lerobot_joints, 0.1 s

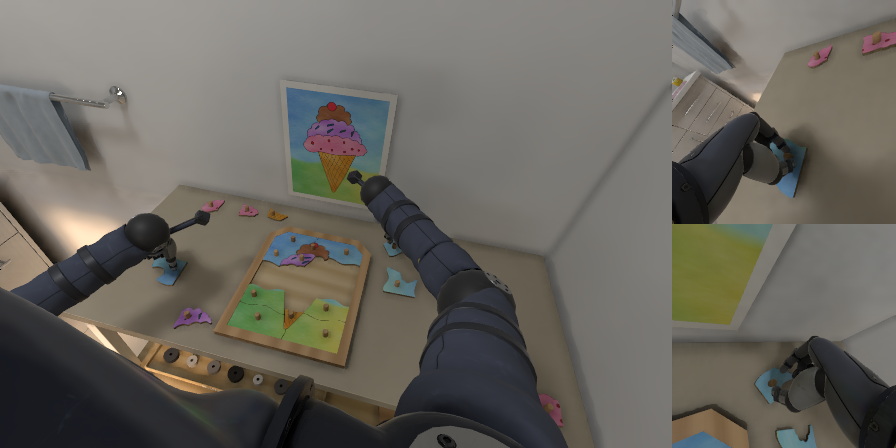R joints 57 16 -65 56 19 -76 82, 695 -193 48, 0 -1 -100, 76 -65 0, 11, tips 15 28 124, 16 65 125, 6 44 74, -10 40 66, -21 39 59. L joints 8 34 -25 108 -2 -92 77, 478 324 22, 0 0 -100, -65 -76 0, 2, tips 15 -34 124, 16 -56 125, 7 -45 63, -10 -42 57, -22 -42 51. Torso joints 756. Base. Camera 62 -170 656, 71 16 -68, 25 -97 4
{"right_j1.pos": 57.0, "right_j2.pos": 16.0, "right_j3.pos": -65.0, "right_j4.pos": 56.3, "right_j5.pos": 18.8, "right_j6.pos": -76.3, "right_j7.pos": 81.9, "right_grip.pos": 12, "right_thumb_x.pos": 15.0, "right_thumb_y.pos": 28.0, "right_thumb_z.pos": 124.1, "right_index_x.pos": 15.5, "right_index_y.pos": 65.3, "right_index_z.pos": 125.5, "right_middle_x.pos": 6.2, "right_middle_y.pos": 43.5, "right_middle_z.pos": 74.4, "right_ring_x.pos": -9.8, "right_ring_y.pos": 40.0, "right_ring_z.pos": 66.1, "right_little_x.pos": -20.9, "right_little_y.pos": 39.5, "right_little_z.pos": 59.4, "left_j1.pos": 8.2, "left_j2.pos": 33.7, "left_j3.pos": -24.6, "left_j4.pos": 108.2, "left_j5.pos": -1.8, "left_j6.pos": -91.7, "left_j7.pos": 76.7, "left_grip.pos": 2, "left_thumb_x.pos": 15.1, "left_thumb_y.pos": -34.0, "left_thumb_z.pos": 123.9, "left_index_x.pos": 16.0, "left_index_y.pos": -56.2, "left_index_z.pos": 125.3, "left_middle_x.pos": 6.8, "left_middle_y.pos": -44.9, "left_middle_z.pos": 62.8, "left_ring_x.pos": -9.6, "left_ring_y.pos": -41.6, "left_ring_z.pos": 56.7, "left_little_x.pos": -21.7, "left_little_y.pos": -41.5, "left_little_z.pos": 51.2, "t1.pos": 756.2, "forward.pos": 0.0, "left.pos": 0.0, "turn_left.pos": 0.0}

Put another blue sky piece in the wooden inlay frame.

{"right_j1.pos": 57.0, "right_j2.pos": 16.1, "right_j3.pos": -65.0, "right_j4.pos": 56.3, "right_j5.pos": 18.8, "right_j6.pos": -76.3, "right_j7.pos": 81.9, "right_grip.pos": 11, "right_thumb_x.pos": 14.6, "right_thumb_y.pos": 27.6, "right_thumb_z.pos": 124.1, "right_index_x.pos": 15.3, "right_index_y.pos": 64.7, "right_index_z.pos": 125.4, "right_middle_x.pos": 6.1, "right_middle_y.pos": 43.6, "right_middle_z.pos": 74.6, "right_ring_x.pos": -9.9, "right_ring_y.pos": 40.1, "right_ring_z.pos": 66.2, "right_little_x.pos": -20.6, "right_little_y.pos": 39.5, "right_little_z.pos": 59.4, "left_j1.pos": 8.5, "left_j2.pos": 33.9, "left_j3.pos": -24.3, "left_j4.pos": 109.1, "left_j5.pos": -1.4, "left_j6.pos": -92.7, "left_j7.pos": 76.3, "left_grip.pos": 0, "left_thumb_x.pos": 15.8, "left_thumb_y.pos": -42.1, "left_thumb_z.pos": 121.6, "left_index_x.pos": 17.3, "left_index_y.pos": -47.7, "left_index_z.pos": 122.4, "left_middle_x.pos": 6.7, "left_middle_y.pos": -44.5, "left_middle_z.pos": 63.0, "left_ring_x.pos": -10.6, "left_ring_y.pos": -42.6, "left_ring_z.pos": 55.7, "left_little_x.pos": -21.5, "left_little_y.pos": -41.7, "left_little_z.pos": 50.9, "t1.pos": 756.2, "forward.pos": 0.0, "left.pos": 0.0, "turn_left.pos": 0.0}
